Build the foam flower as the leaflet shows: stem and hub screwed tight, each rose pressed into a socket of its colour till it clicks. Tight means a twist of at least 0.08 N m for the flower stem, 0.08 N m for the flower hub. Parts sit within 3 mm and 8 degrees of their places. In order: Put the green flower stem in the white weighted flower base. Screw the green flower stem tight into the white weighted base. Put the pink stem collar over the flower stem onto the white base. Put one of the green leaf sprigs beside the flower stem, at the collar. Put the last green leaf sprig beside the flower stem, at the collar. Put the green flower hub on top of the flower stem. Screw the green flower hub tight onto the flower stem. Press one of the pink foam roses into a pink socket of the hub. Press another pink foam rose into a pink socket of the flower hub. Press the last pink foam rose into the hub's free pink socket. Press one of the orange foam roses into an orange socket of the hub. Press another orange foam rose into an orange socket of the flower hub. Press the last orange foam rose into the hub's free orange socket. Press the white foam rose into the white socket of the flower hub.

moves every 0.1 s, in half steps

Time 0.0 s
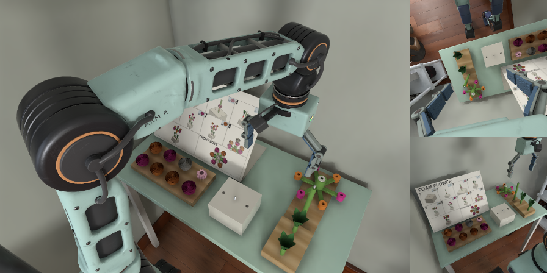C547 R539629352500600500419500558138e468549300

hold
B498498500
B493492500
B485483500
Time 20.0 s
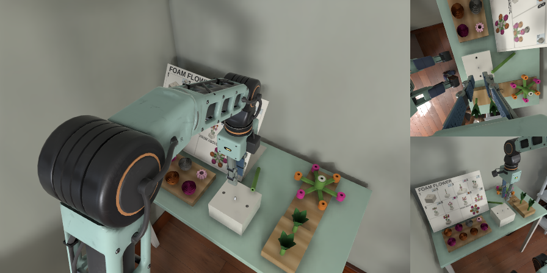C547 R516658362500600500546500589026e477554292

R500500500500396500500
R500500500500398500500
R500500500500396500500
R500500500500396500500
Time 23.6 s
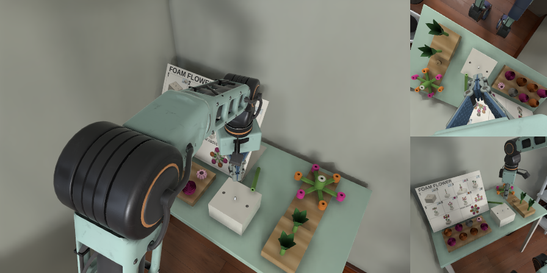C547 R517658362500600500401500485000e481554289

R500500500500602500500
R500500500500604500500
R500500500500604500500
R500500500500602500500
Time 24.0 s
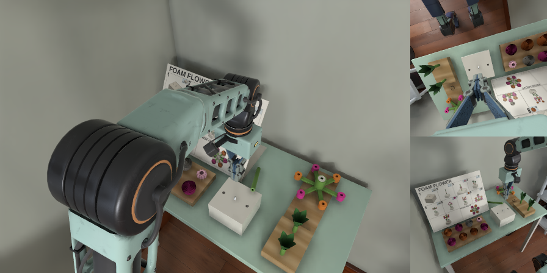C547 R517658362500600500419500559000e479554290

R500500500500602500500
R500500500500602500500
R500500500500604500500
R500500500500604500500
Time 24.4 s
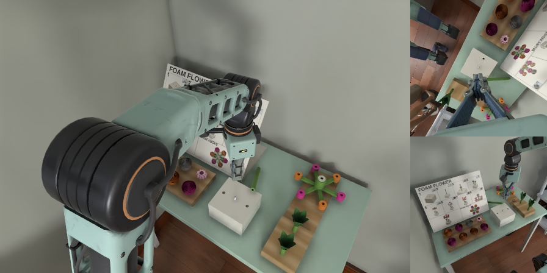C547 R517658362500600500493500600000e478554291

R500502500500604500500
R500502500500604500500
R500500500500604500500
R500500500500604500500
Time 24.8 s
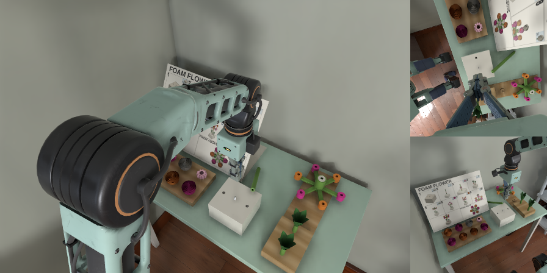C547 R516658362500600500557500582000e476554292

R500500500500604500500
R500500500500604500500
R500500500500602500500
R500500500500590500500
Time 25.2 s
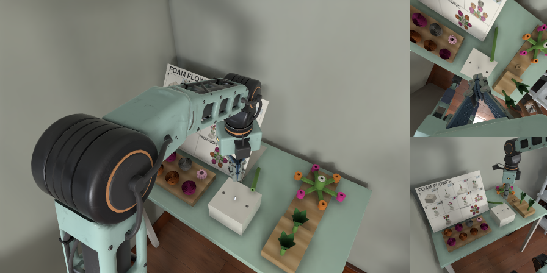C547 R516658362500600500600500509000e474554293

R500500500500574500526
R500500500500544500500
hold
hold
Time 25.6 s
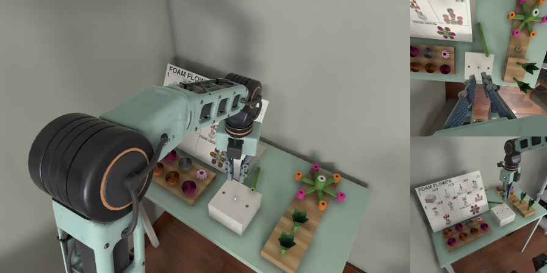C547 R516658362500600500596500473025e473554293

R500500500500500500500
hold
hold
R500500500500470500500
R500500500500436500500
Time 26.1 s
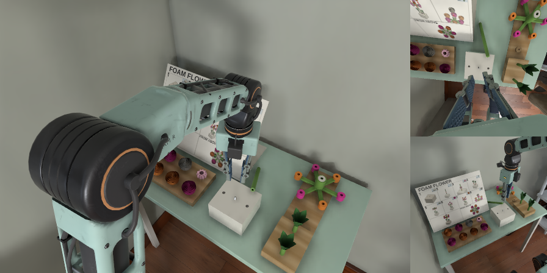C547 R516658362500600500598500481026e474554293

R500500500500416500500
R500500500500402500500
R500500500500398500500
R500500500500398500500
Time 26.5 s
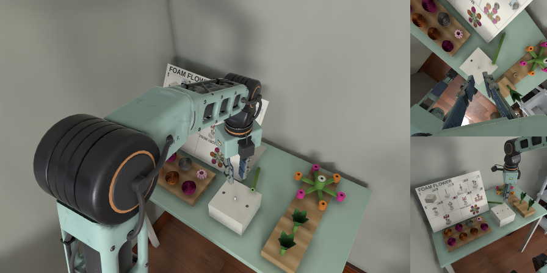C547 R516658362500600500587500549026e475554292

R500500500500396500500
R500500500500396500500
R500500500500396500500
R500500500500396500500
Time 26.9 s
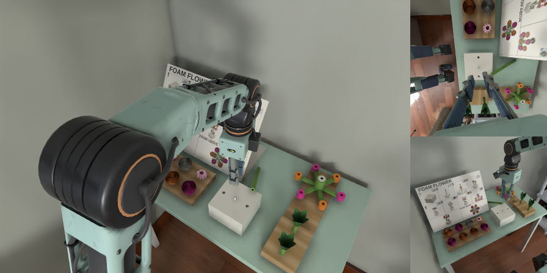C547 R516658362500600500537500593026e477554291

R500500500500396500500
R500500500500398500500
R500500500500398500500
R500500500500396500500
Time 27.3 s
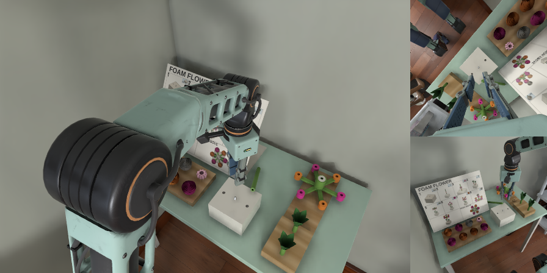C547 R517658362500600500452500588026e479554290

R500500500500396500500
R500500500500396500500
R500500500500398500500
R500500500499398501500
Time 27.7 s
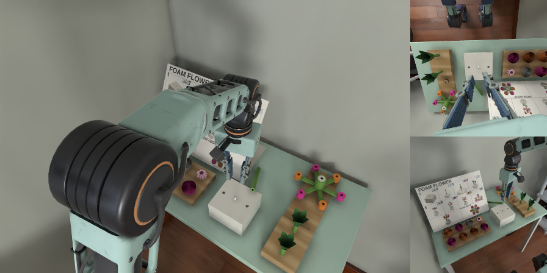C547 R517658362500600500404500528026e480554289

R500500500499398501500
R500500500500396500500
R500500500500396500500
R500500500500396500500
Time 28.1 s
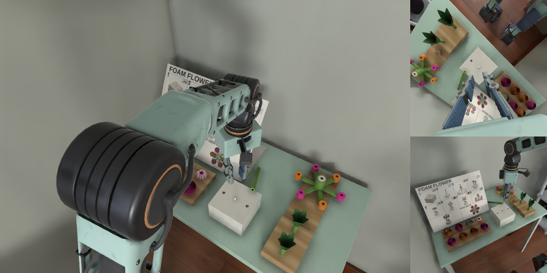C547 R517658362500600500412500453026e482554289

R500500500500398500500
R500500500500398500500
R500500500500396500500
R500500500500400500500
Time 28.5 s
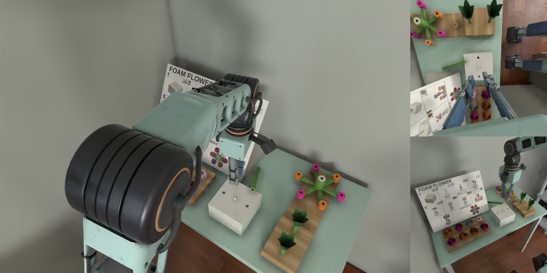C547 R517658363500600500470500405026e484554288

R499500499500410500500
R500500500500426500500
R500500500500456500500
hold
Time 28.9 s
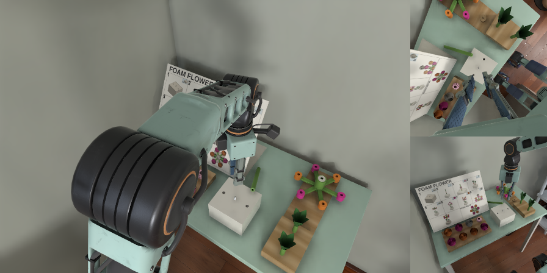C547 R516658363500600500523500403026e486555287

hold
R500500500500502500474
hold
hold
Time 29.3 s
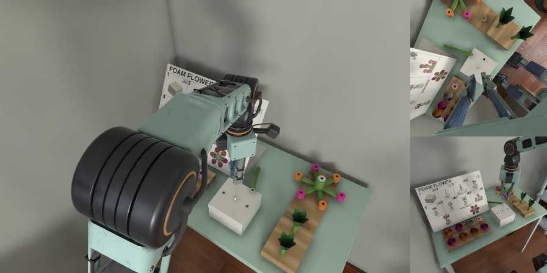C547 R516658363500600500523500403012e486555287

hold
hold
hold
R500500500500504500500
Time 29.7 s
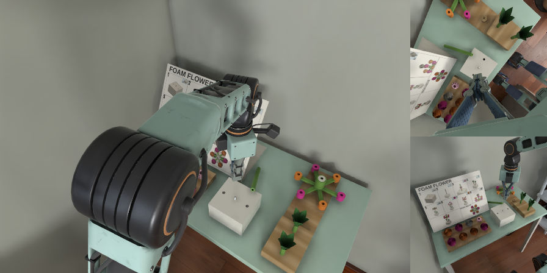C547 R516658363500600500523500403000e486555287

R500500500500530500500
R500500500500558500500
R500500500500582500500
R500500500500596500500
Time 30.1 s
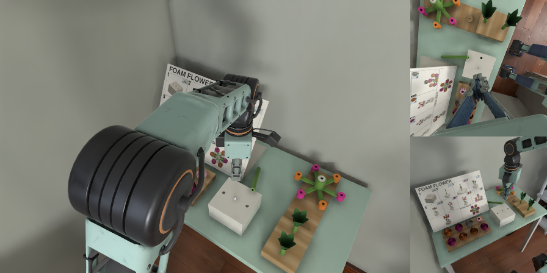C547 R516658363500600500484500401000e485554288

R500500500500602500500
R500500500500604500500
R500500500500602500500
R500500500500604500500
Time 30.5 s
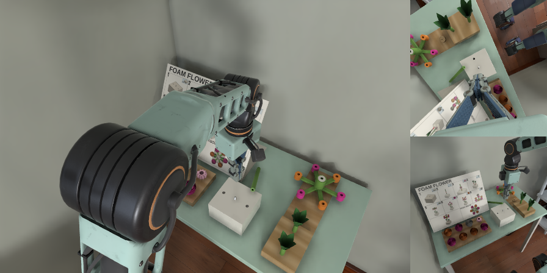C547 R517658362500600500420500440000e483554288

R500500500500604500500
R500500500500604500500
R501500501500604500500
R501500501500604500500
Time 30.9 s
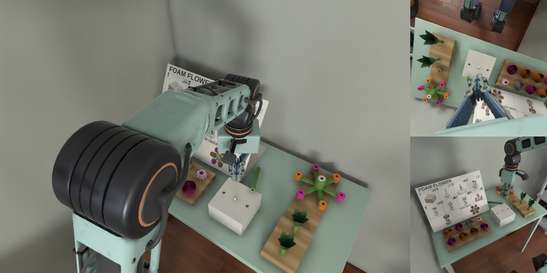C547 R517658362500600500400500504000e481554289

R500500500500602500500
R499500499500604500500
R500500500500604500500
R500500500500604500500
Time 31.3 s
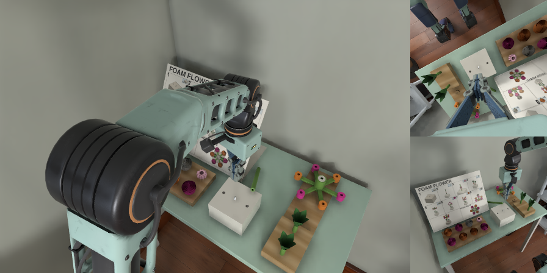C547 R517658362500600500439500579000e479554290

R500500500500604500500
R500500500500604500500
R500500500500602500500
R500500500500602500500
